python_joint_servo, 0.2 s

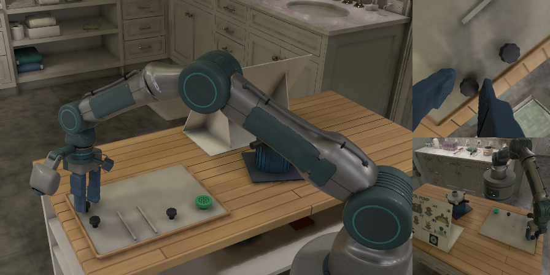R joints -41 57 63 9 60 -4, 548 488 34, -9 11 -99, -64 76 14, 38. Torso joints 185. Camera -511 624 805, 80 -37 -48, -41 -91 2
arm.servo_j([-0.707, 0.999, 1.099, 0.162, 1.047, -0.073])
arm.gripper.move(0.038)
torso.move(0.185)

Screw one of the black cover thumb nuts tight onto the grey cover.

arm.servo_j([-0.703, 1.004, 1.091, 0.161, 1.053, -0.076])
arm.gripper.move(0.011)
